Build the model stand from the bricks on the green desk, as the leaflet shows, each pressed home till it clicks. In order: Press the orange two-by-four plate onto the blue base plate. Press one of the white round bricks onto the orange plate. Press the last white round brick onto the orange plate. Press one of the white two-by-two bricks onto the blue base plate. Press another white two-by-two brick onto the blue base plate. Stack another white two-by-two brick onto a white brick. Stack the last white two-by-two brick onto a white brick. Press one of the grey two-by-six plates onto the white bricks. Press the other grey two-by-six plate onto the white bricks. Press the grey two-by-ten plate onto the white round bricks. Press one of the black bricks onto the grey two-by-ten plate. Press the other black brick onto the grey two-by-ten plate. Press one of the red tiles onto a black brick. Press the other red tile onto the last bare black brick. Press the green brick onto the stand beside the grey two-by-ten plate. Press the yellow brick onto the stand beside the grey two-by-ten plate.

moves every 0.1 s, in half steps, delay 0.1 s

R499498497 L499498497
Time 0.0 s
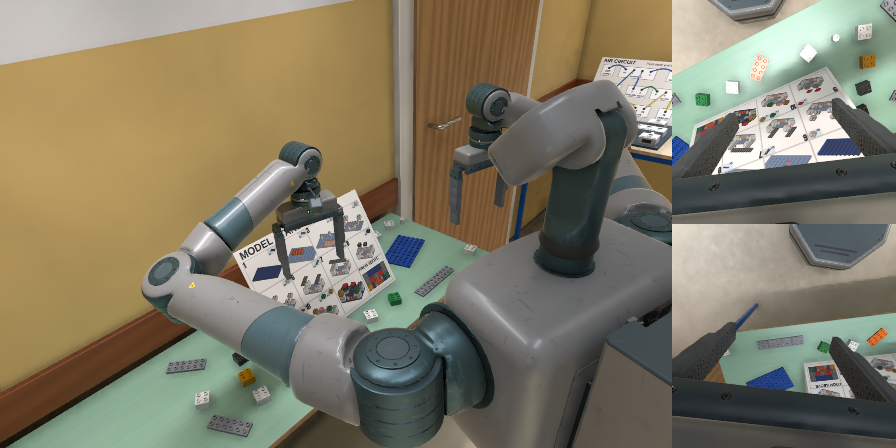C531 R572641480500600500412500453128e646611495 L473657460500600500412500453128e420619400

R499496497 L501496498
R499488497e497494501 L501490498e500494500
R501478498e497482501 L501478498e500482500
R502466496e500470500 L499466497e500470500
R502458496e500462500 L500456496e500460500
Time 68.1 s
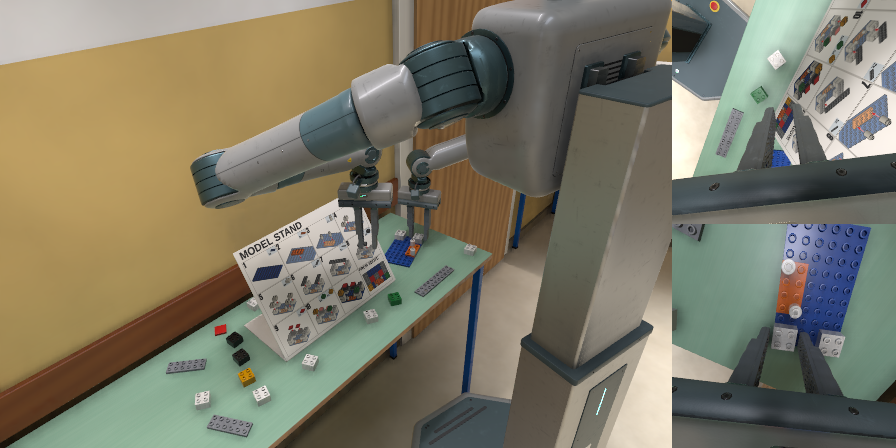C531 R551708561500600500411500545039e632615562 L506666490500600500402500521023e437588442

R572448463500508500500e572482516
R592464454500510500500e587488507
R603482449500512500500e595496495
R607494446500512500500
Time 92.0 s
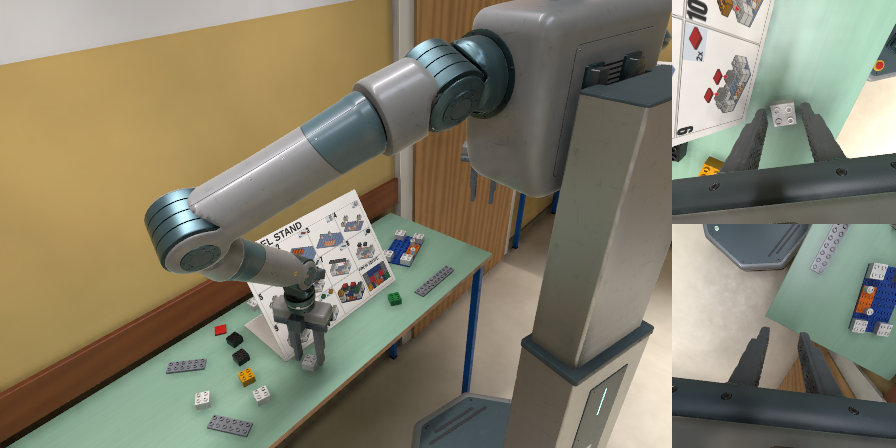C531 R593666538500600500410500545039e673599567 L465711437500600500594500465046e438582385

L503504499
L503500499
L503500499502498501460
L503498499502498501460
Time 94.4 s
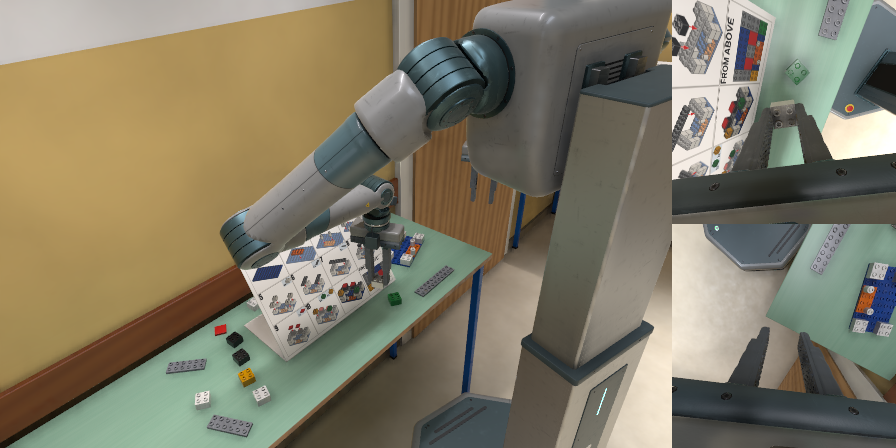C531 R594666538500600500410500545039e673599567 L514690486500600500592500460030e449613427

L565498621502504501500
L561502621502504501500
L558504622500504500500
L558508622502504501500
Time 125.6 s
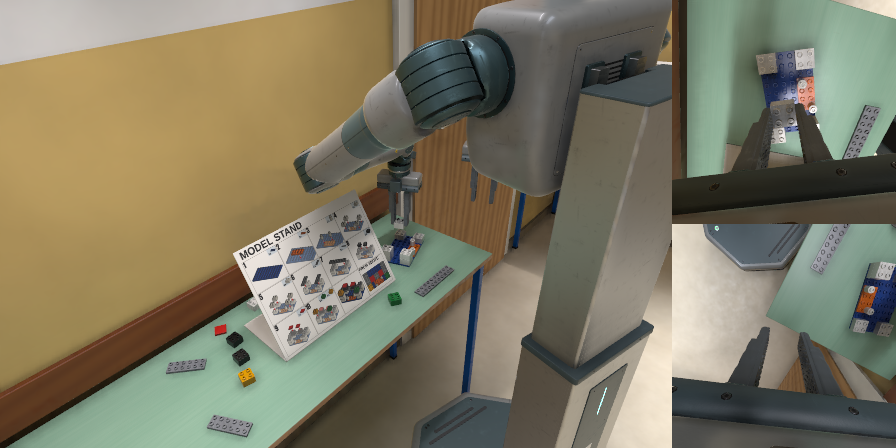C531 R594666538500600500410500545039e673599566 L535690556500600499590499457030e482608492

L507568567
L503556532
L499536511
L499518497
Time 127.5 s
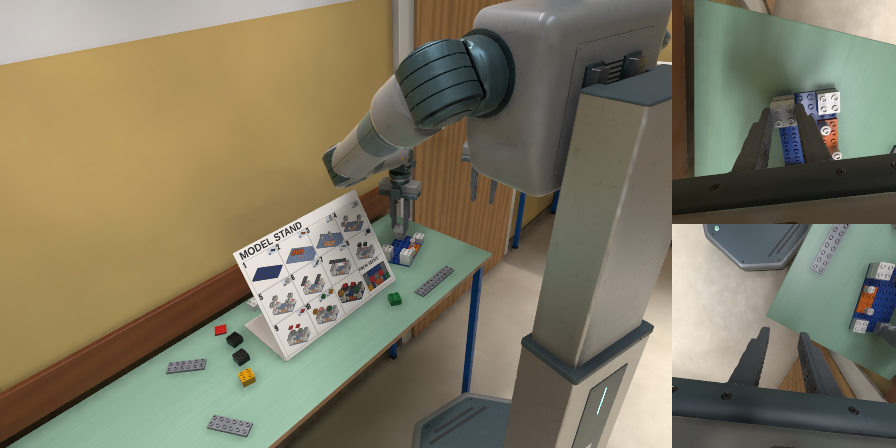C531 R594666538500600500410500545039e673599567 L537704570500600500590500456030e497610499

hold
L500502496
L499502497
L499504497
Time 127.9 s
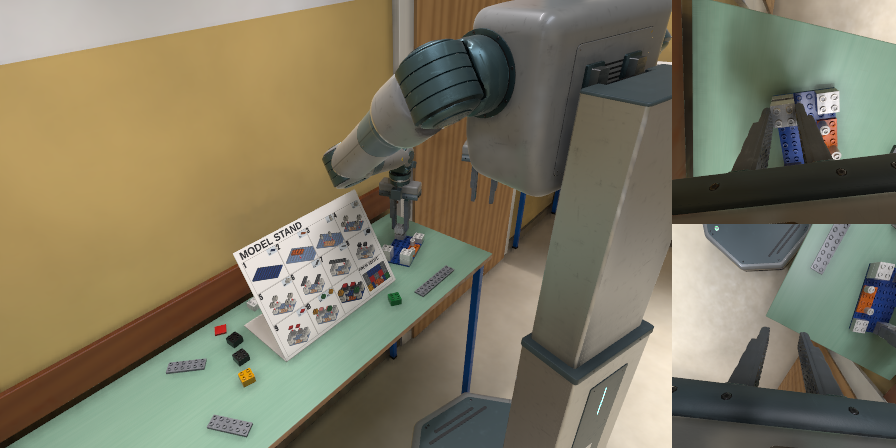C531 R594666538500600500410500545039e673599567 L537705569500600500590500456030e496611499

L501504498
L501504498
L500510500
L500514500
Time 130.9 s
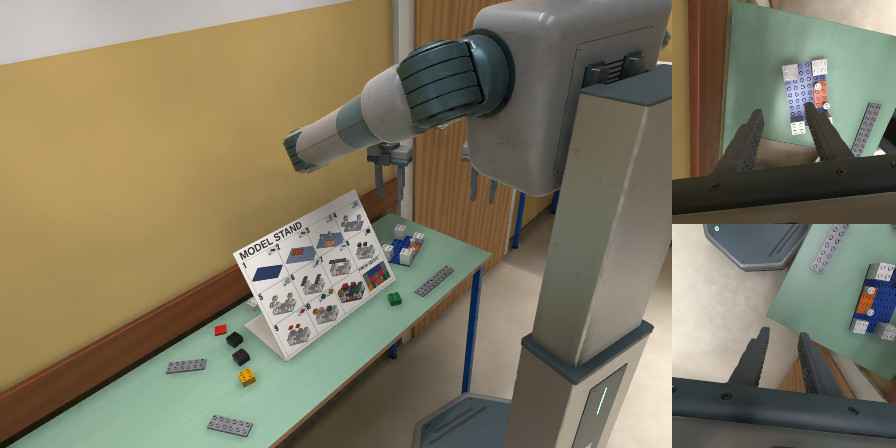C531 R594666538500600500410500545039e673599566 L529671563500600503589501454056e475597495

L415402432502506496500
L415408432503506497500
L414418429503506497500
L413424427504504495500
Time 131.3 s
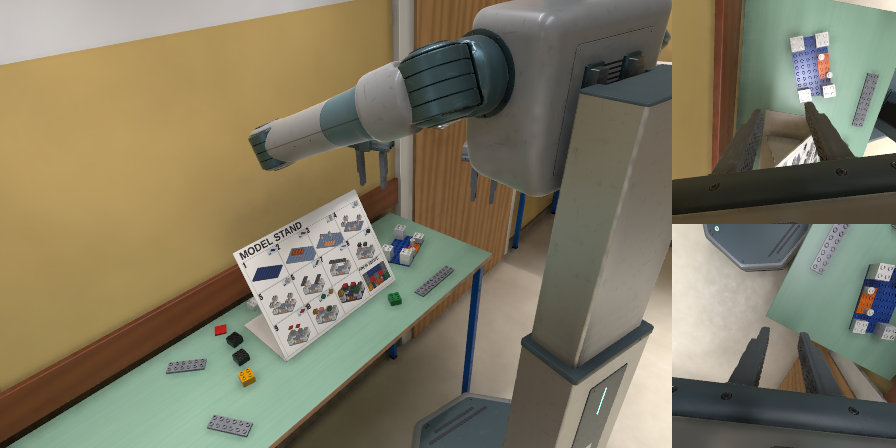C531 R594666538500600500410500545039e674599566 L513651551502600506587501451056e458589484

L411430421504504495500
L412432419504504495500
L410436419503506497500
L407442420503506497500
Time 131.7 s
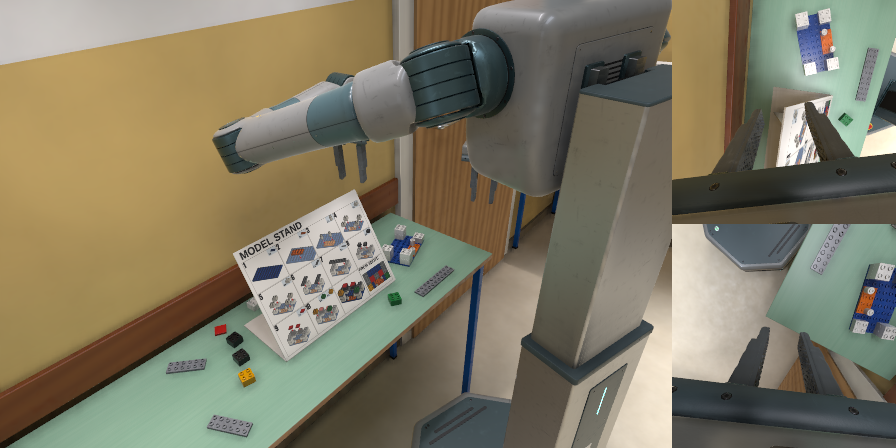C531 R594666538500600500410500545039e674599566 L498639538505599510586501449056e443581467

L402446422503506497500
L400448421504504495500
L398452420504504495500
L399458418504504495500
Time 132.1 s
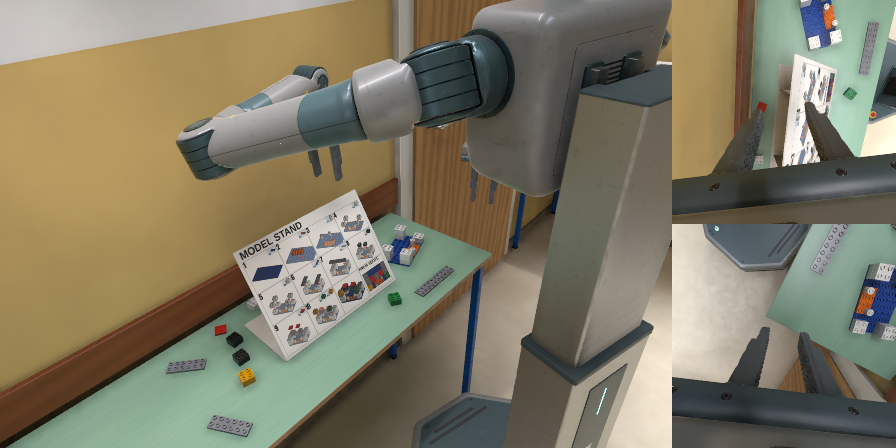C531 R594666538500600500410500545039e674599566 L481630525508599513584500446056e433574447

L397462417503506497500
L395462416505506498500
L392464415505506498500
L393468413506504496500
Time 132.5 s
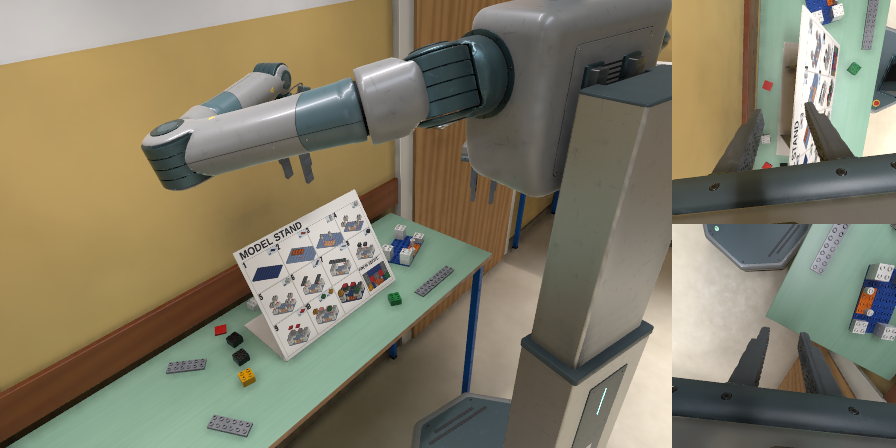C531 R594666538500600500410500545039e674599566 L462623511510598516583501444056e428567423

L394474414504504495500
L397478413504504495500
L396486415503504497500
L396494415503504497500
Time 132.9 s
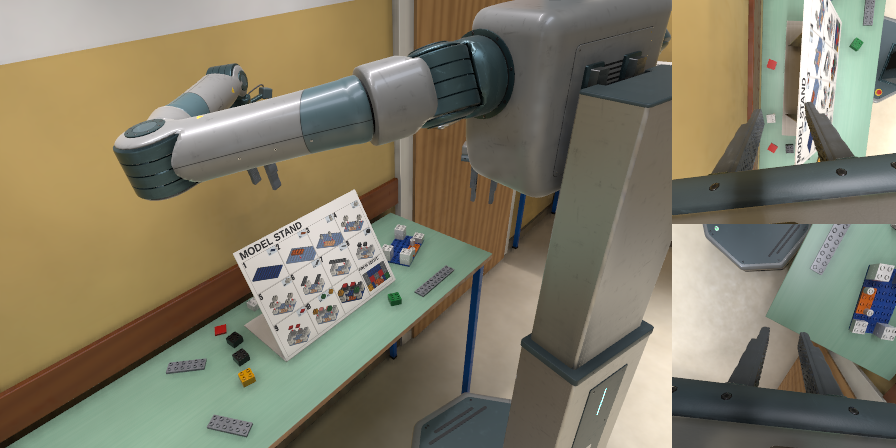C531 R593666538500600500410500545039e674599566 L444619496513597518581500441056e429559401

L396500415503504499500
L395504412503504499500
L396512410503502499500
L400526412
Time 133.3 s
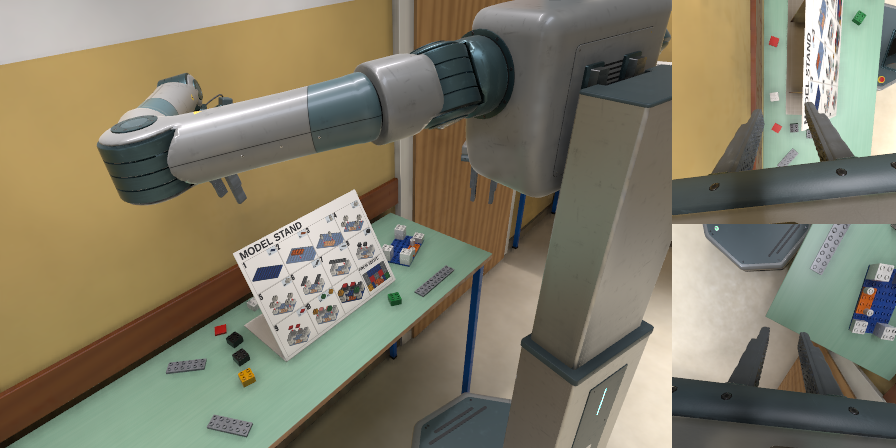C531 R593666538500600500410500545039e674599566 L425619481515597520579500439056e432554386

L420556430
L442588453
L470614475
L484626486
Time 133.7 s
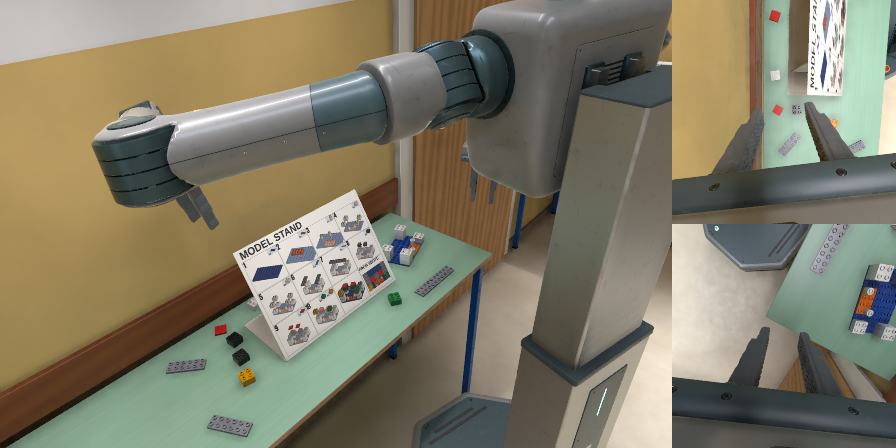C531 R593666538500600500410500545039e674599566 L411630470516596521579499439056e435551379

L496630494
L502634496
L503636499e491548538
L502640501e491550544
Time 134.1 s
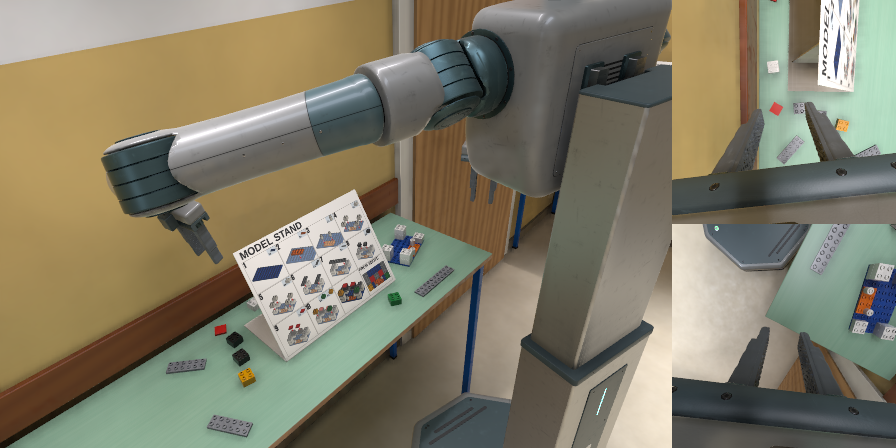C531 R593666538500600500410500545039e673599567 L410653469516597520579499439056e434557383

L502638501e494558546
L503634499e497564545
L504630495
L503626493
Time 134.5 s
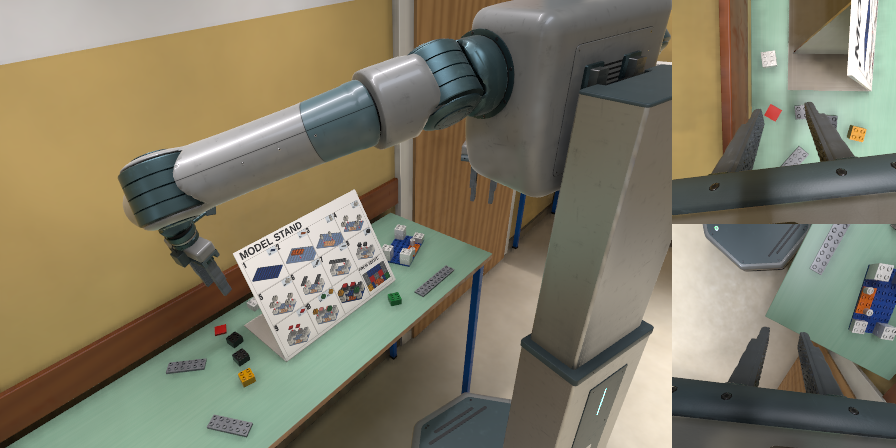C531 R593666538500600500410500544039e673599567 L409678469516597520579499439056e433567390

L503590493
L503548495
L500512496501500503500
L503498499
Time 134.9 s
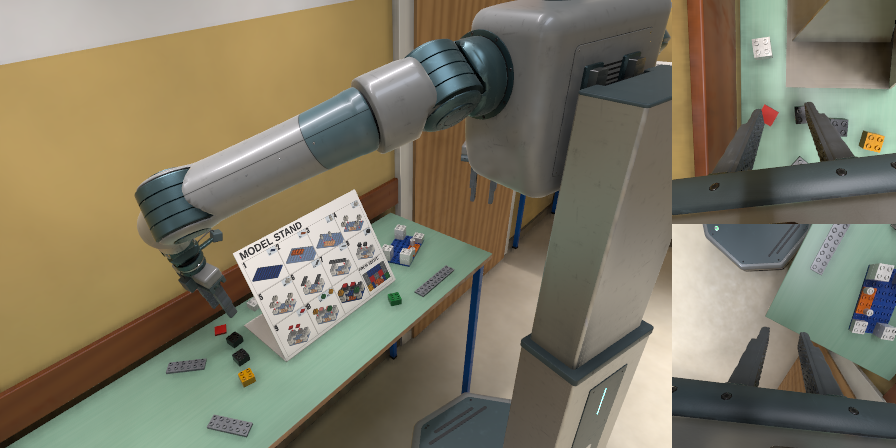C531 R593666538500600500410500544039e673599567 L410693468516597520580500439056e433576395

L503496499
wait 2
L502496501
L505496503
L505496503
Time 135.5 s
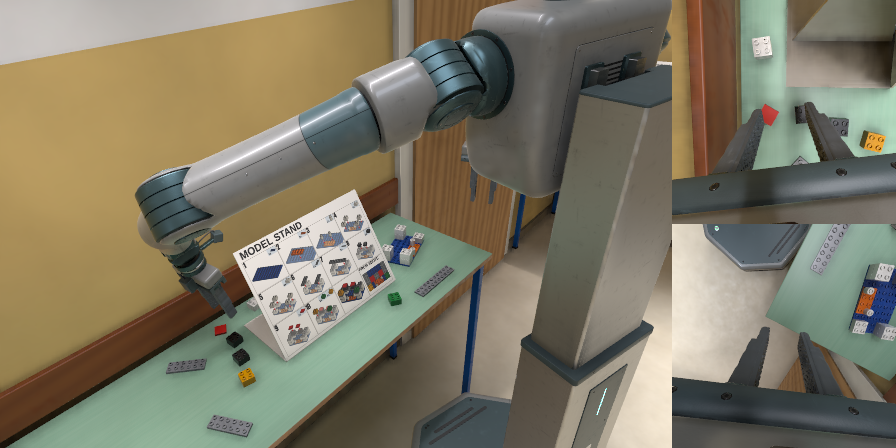C531 R593666538500600500410500545039e673599567 L410693468515597521579500439056e433576395

hold
hold
L504512511501502498500
L508526521
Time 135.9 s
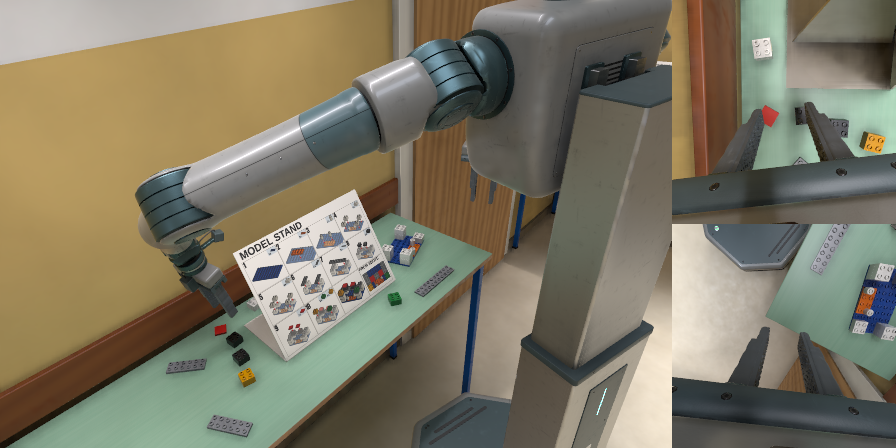C531 R593666538500600500410500545039e673599567 L410693469515597521579500439056e433576395

L512538536
L515540544
L519538550
L524534553
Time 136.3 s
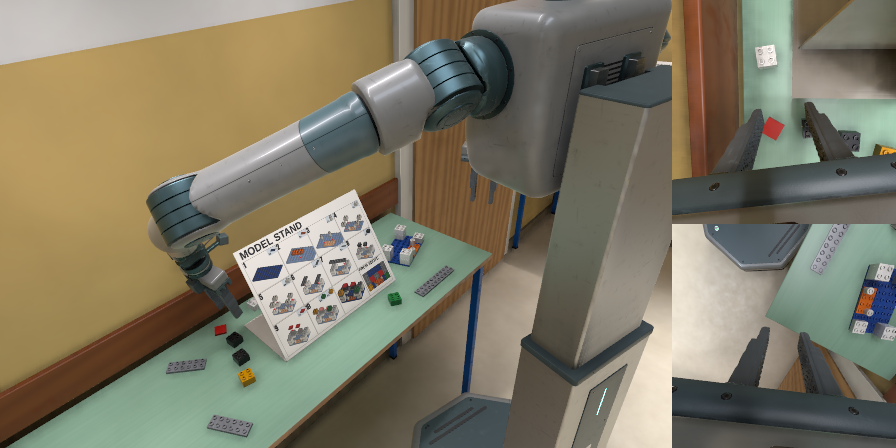C531 R593666538500600500410500545039e673599567 L412699475517596521579499438056e434582401

L528528553
L535522554
L537516553
L541512550
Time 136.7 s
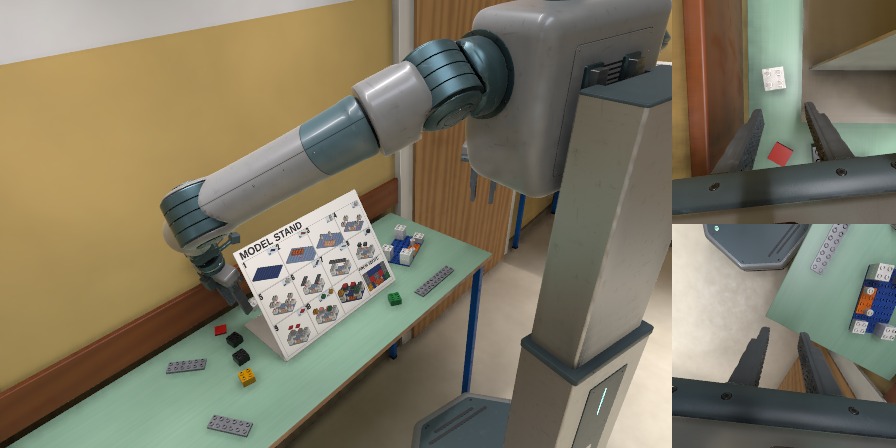C531 R593666538500600500410500545039e673599567 L416705484517596521579500439056e435587408

L539508544
L534502536
L522498523
hold
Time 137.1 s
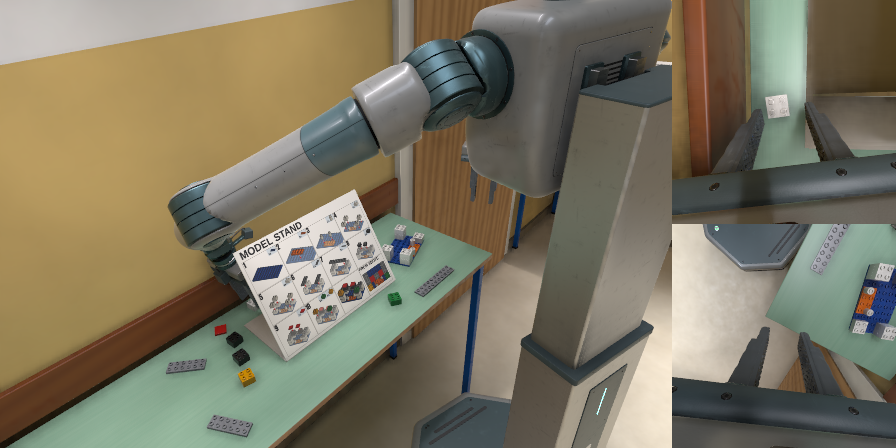C531 R593666538500600500410500545039e673599567 L422706492517596521579500439056e436590413

hold
hold
L503508499
L503518499
L503524499
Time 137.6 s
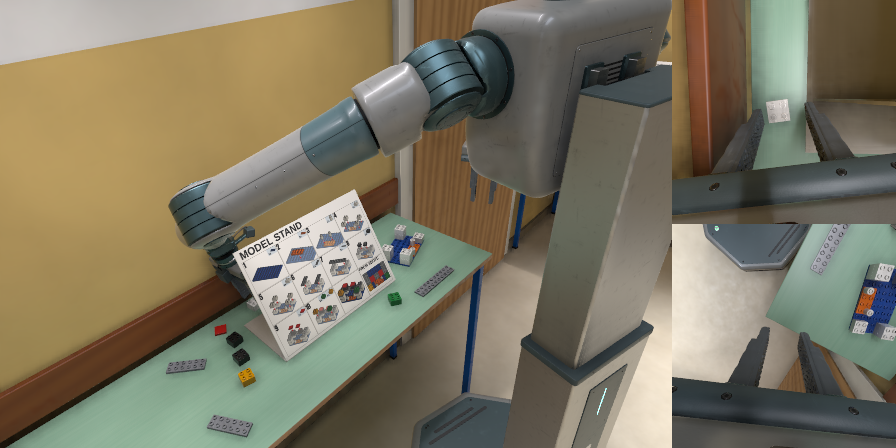C531 R593666538500600500410500544039e673599567 L423706493516596521579500439056e436591414

L502522501
L503516499
L503510499
hold
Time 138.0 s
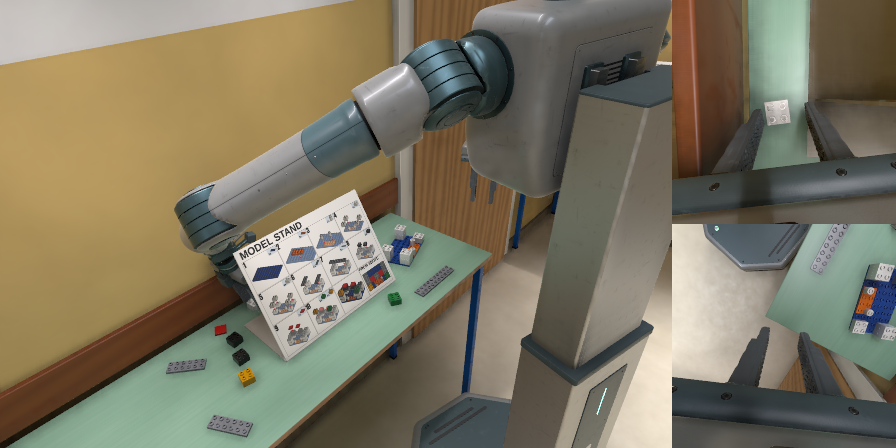C531 R593666538500600500410500545039e673599567 L423711493517596521579500439056e437593416

hold
hold
L503498499502500501460
L503498499502500501460
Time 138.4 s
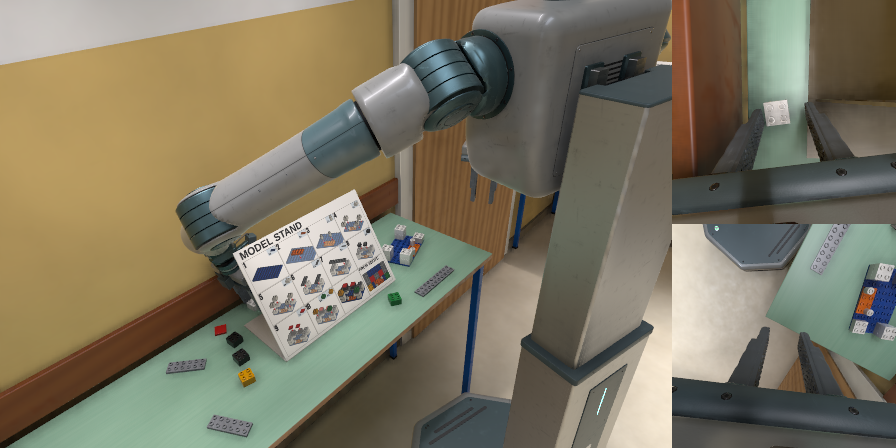C531 R593666538500600500410500545039e673599567 L423712493517596521579500439056e437594416

L503498499500500500460
L503498499500500500490
L502498501500500500490
L501498498500500500490
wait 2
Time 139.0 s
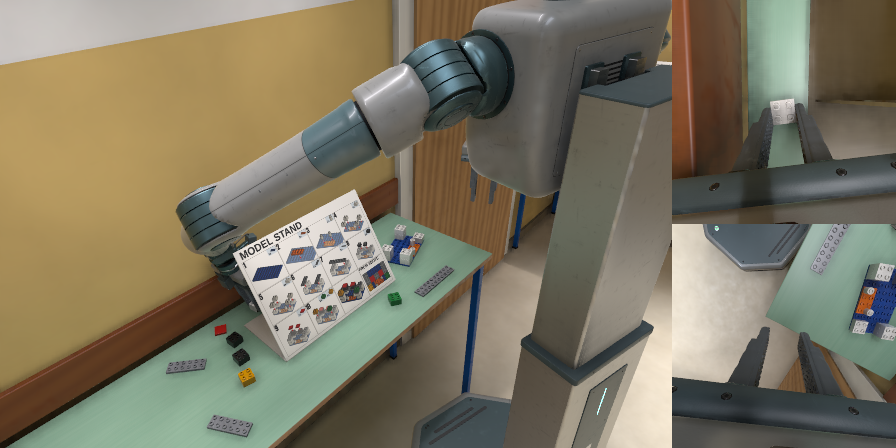C531 R593666538500600500410500545039e673599567 L423712493517596521579500439030e437594416

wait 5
L503498499
hold
hold
L497490492
L489482482
L474474466
L464470450
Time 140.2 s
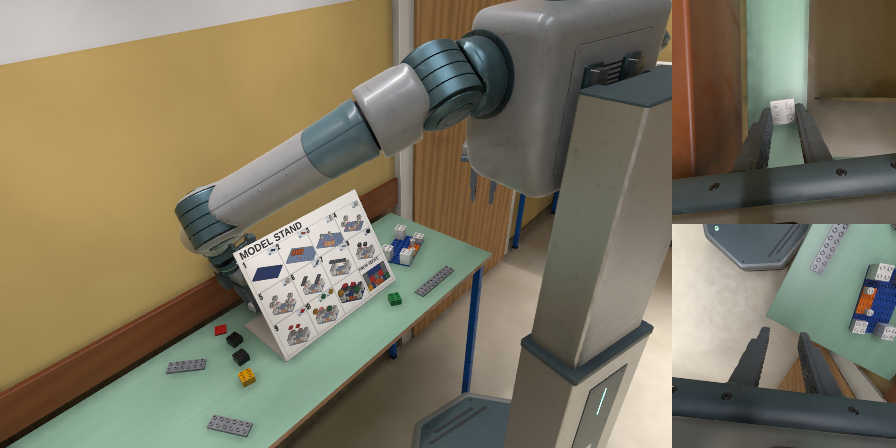C531 R593666538500600500410500544039e673599567 L422711492517596521579500439030e437593415

L455464431
L453452416
L459432413
L467410419
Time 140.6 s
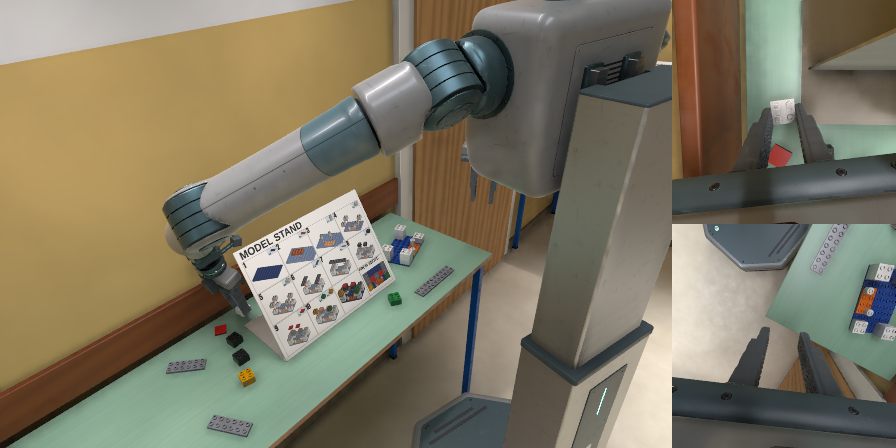C531 R593666538500600500410500544039e673599567 L415705481516596521579500439030e435588407

L481386445
L490370473e489416448
L501360494
L505358498
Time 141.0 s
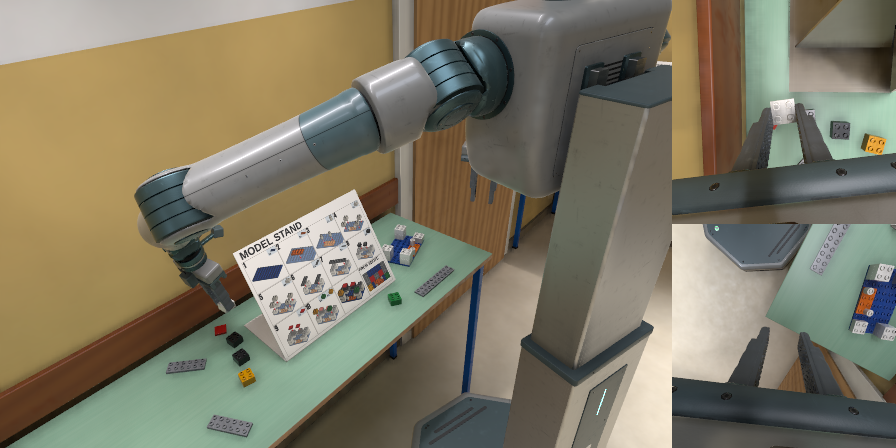C531 R593666538500600500410500545039e673599567 L410688470516596521579501439030e433574394

L505356498
L504354500
L510354502
L522360506
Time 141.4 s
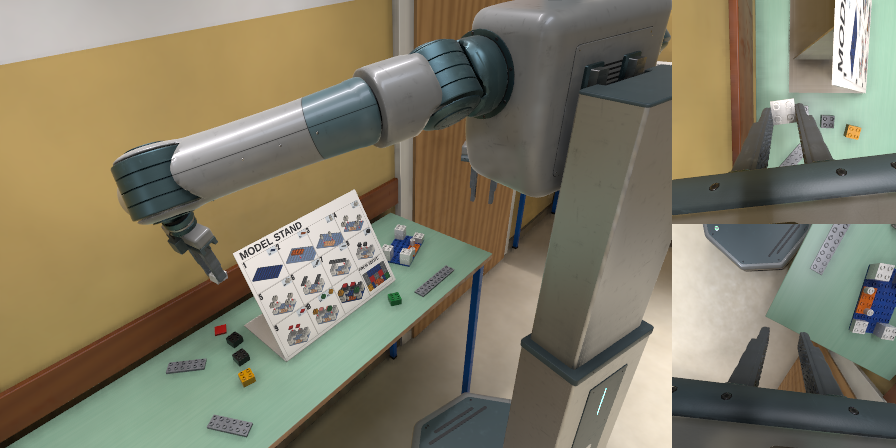C531 R593666538500600500410500545039e673599567 L410663470516596521579500439030e433561386

L545372517
L572386531
L597410543
L615432551501498498500
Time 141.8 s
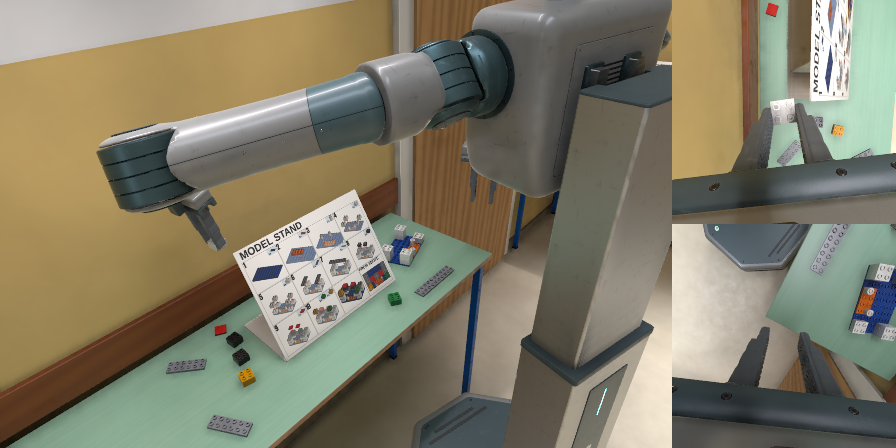C531 R593666538500600500410500545039e673599567 L416640473516596521579501439030e434554381

L624456551501496498500
L630470551501496498500
L630482551501496498500
L631490554501496498500
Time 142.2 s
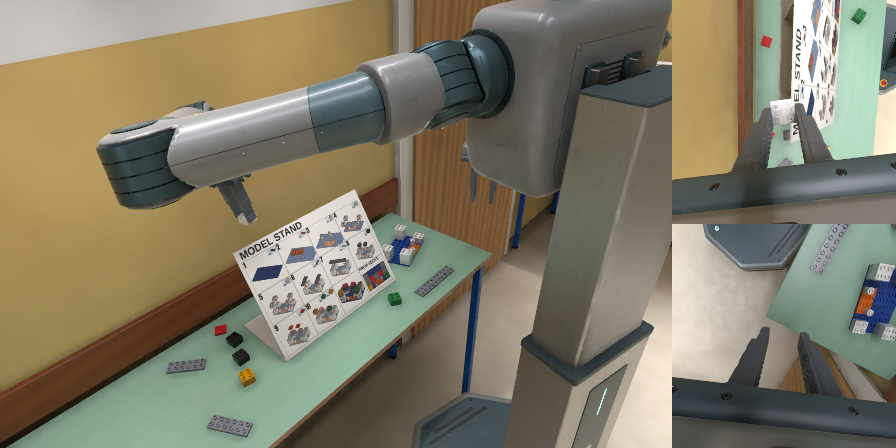C531 R593666538500600500410500545039e673599567 L436631481516596522580501440030e433554383

L630496558501494498500e482534569
L630498562500494500500e480542586
L630502562500494500500e482546597
L627506563e486554610
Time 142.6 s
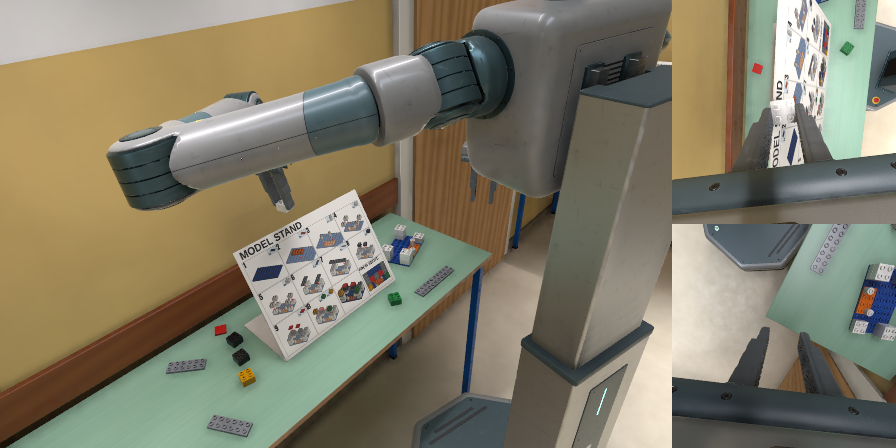C531 R593666538500600500410500544039e673599567 L459630491515596522582500443030e431560393

L625512569501496498500e492560622
L621516576501494498500e499564636
L619524577501494498500e509566643
L616528578500494500500
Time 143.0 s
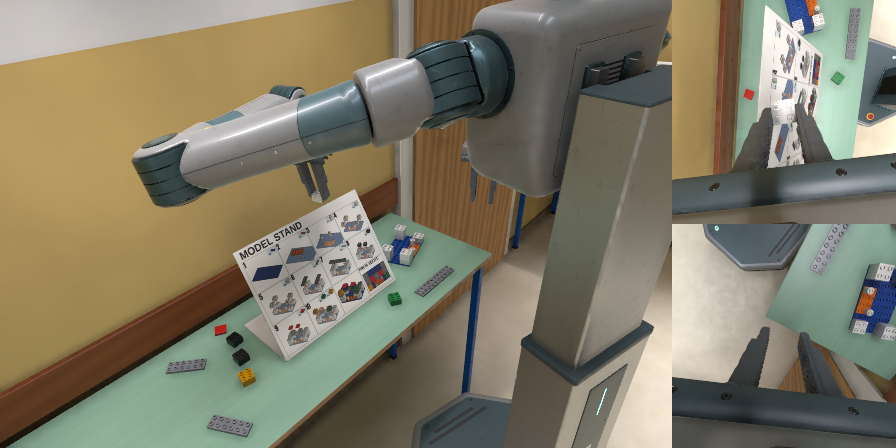C531 R593666538500600500410500545039e673599567 L480632503515596523584500445030e429570414

L614532577502494501500
L612534578
L609536579503494499500
L607538583
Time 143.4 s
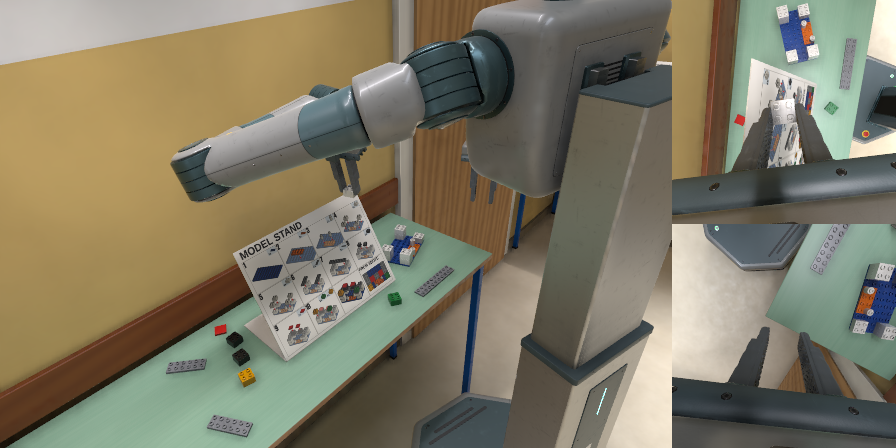C531 R594666538500600500410500544039e673599567 L500638517514596523586500449030e434581439

L605544588501494498500e568556629
L601552591500494500500
L599554590502494501500
L599556586502494501500
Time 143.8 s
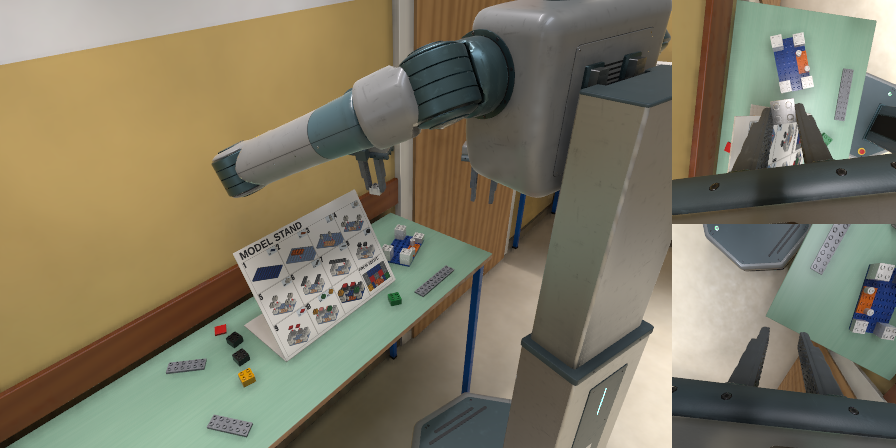C531 R594666538500600500410500545039e673599567 L518646532514596523587499451030e445592461

L596554584
L592558582503496499500
L587564578
L581574573503496499500
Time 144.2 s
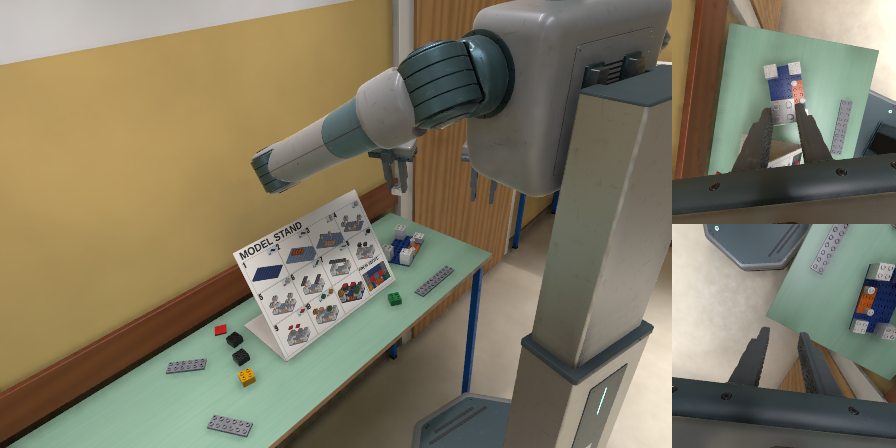C531 R594666538500600500410500545039e673599567 L535656547513596524589500454030e461600478

L574588565
L561600555
L543608535
L523606517
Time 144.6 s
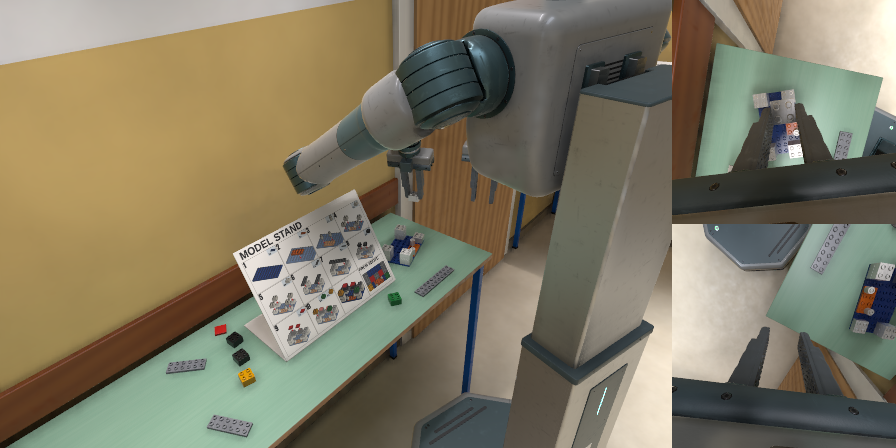C531 R594666538500600500410500545039e673599567 L548670560512596524589499455030e476608488

L506574505
L496538498
hold
hold
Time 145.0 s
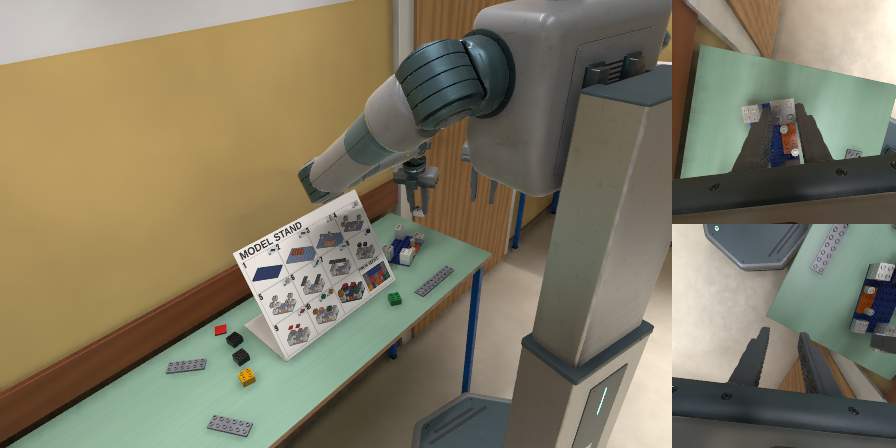C531 R594666538500600500410500545039e673599567 L552685562513596525589500455030e482614487

hold
hold
hold
L497498497
hold
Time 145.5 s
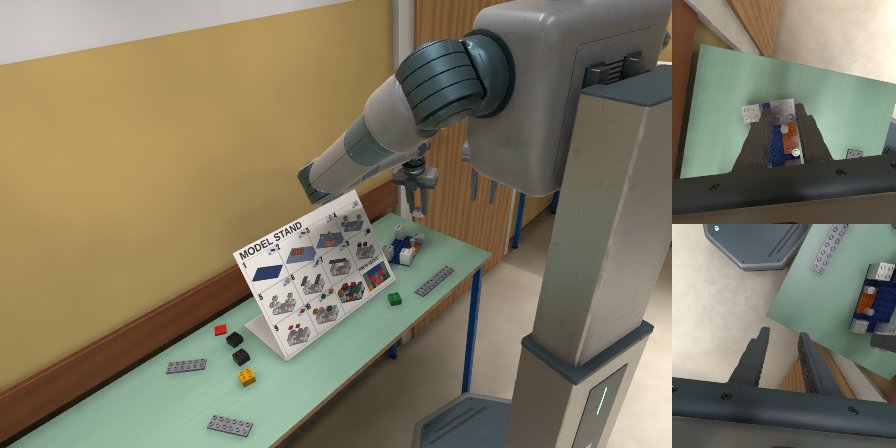C531 R594666538500600500410500545039e673599567 L551685562513596525589500455030e482614486

L497498497
hold
hold
L500526496
L500554496
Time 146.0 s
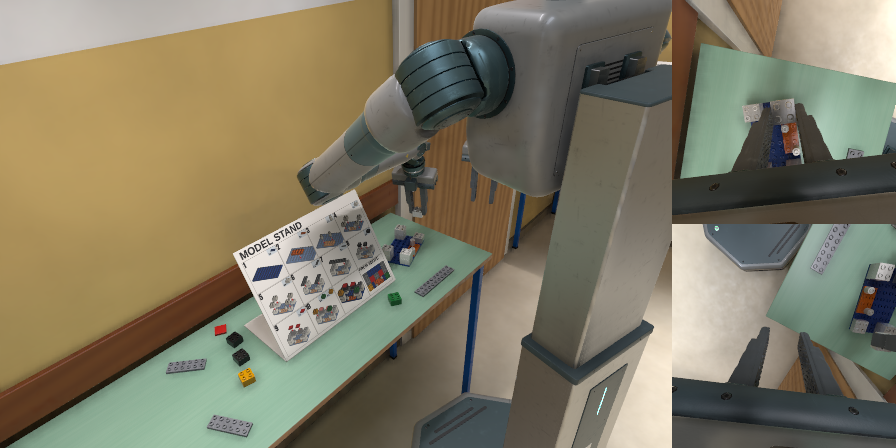C531 R594666538500600500410500545039e673599567 L551685562513596525589500455030e481614486

L503578495
L502578496
L503566495
L500546496502498501500
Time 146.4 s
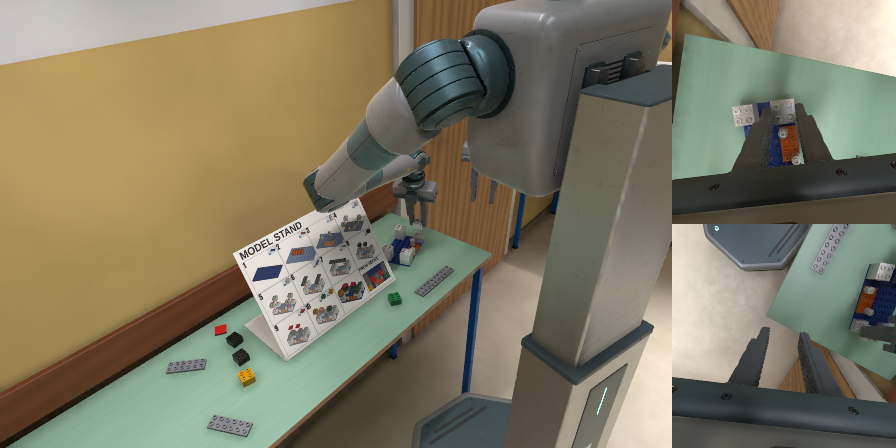C531 R594666538500600500410500545039e673599567 L551698562513596524589499455030e485618484

L500526496
L499516497
hold
hold
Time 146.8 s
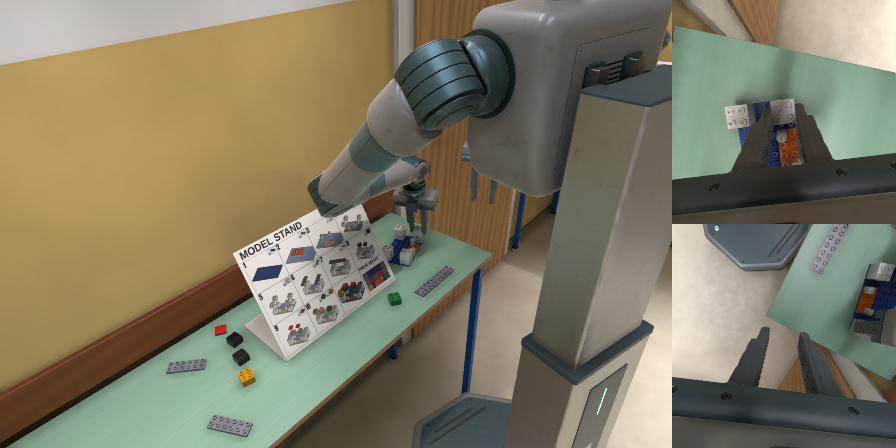C531 R594666538500600500410500545039e673599567 L551703562512596525590500456030e487621483

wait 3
L501500498500502500500
hold
L498502499
hold
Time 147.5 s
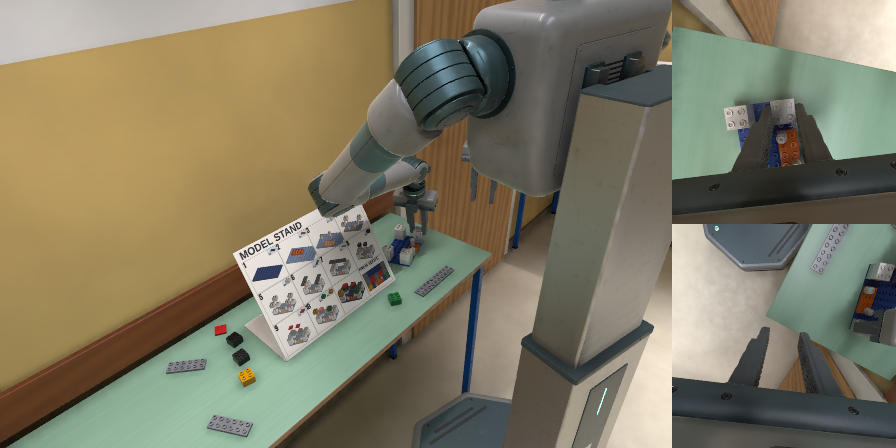C531 R594666538500600500410500545039e673599567 L552704562512596525589500455030e487621483

L498502499
L499506497
L499510497
L500514496
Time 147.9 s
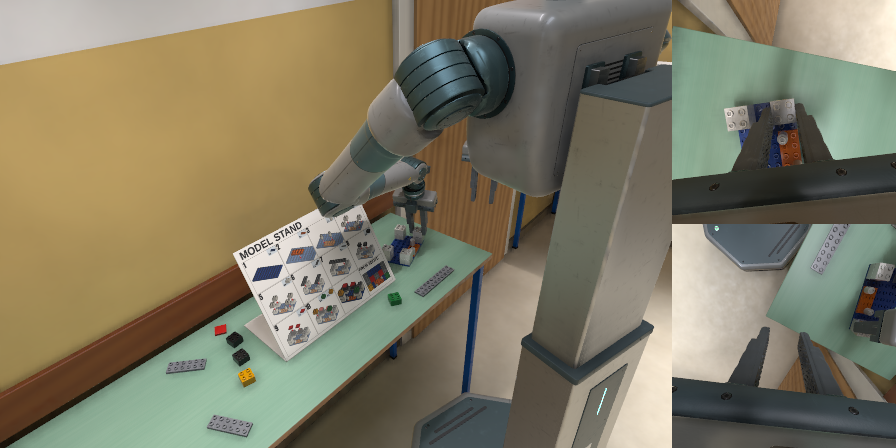C531 R594666538500600500410500545039e673599567 L551704562512596525589500455030e488621483

L500518496
hold
hold
L498512495
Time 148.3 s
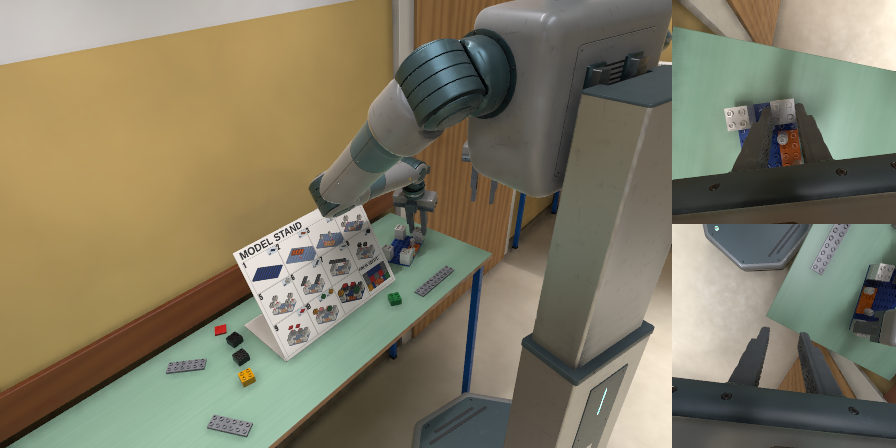C531 R594666538500600500410500545039e673599566 L551704562512596525589500455030e488621483

L499504497
hold
hold
hold
L497498497
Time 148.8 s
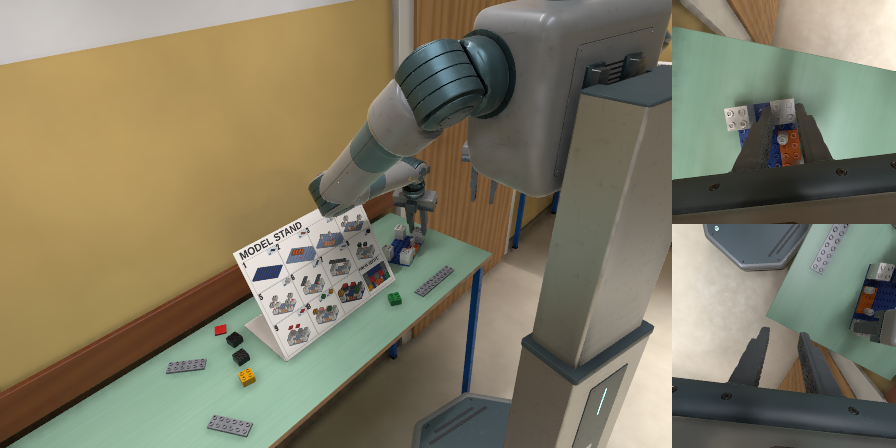C531 R594666538500600500410500545039e673599567 L551704562512596525589500455030e488621483

L497494497
hold
L499494497500498500500
hold
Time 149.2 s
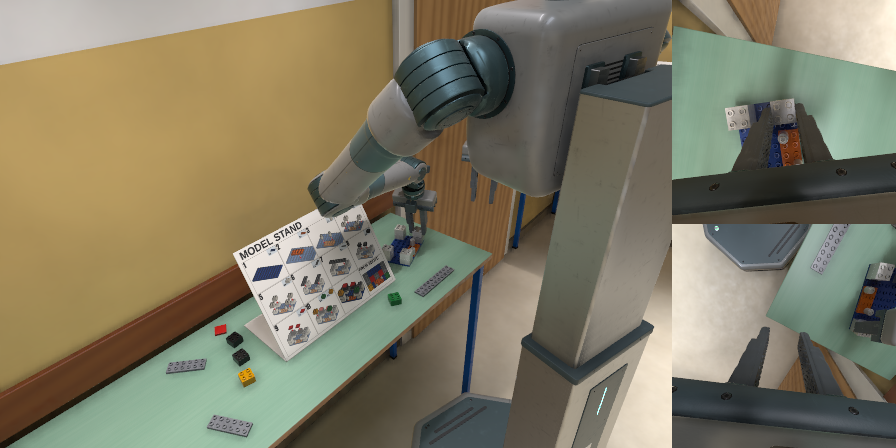C531 R594666538500600500410500545039e673599567 L551704562512596525589500455030e487621483

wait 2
L501498498
L503498499
L503500499
hold
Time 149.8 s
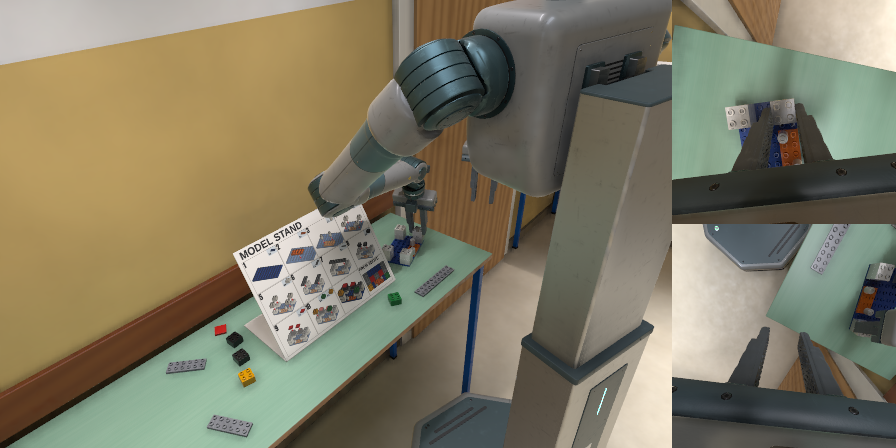C531 R594666538500600500410500545039e673599567 L551704562512596525590500456030e487621483

L502502496
L502504496
L501506498
L501510498
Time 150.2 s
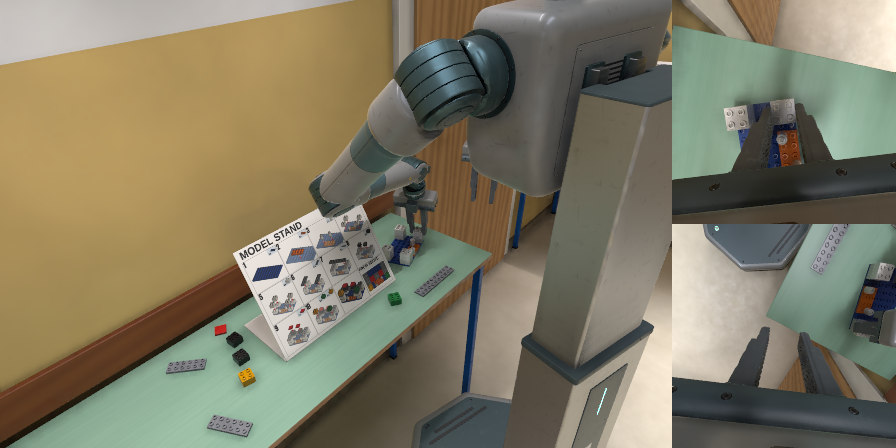C531 R594666538500600500410500545039e673599567 L552704562512596525590500456030e488621483

L499514497
L499520497
hold
hold
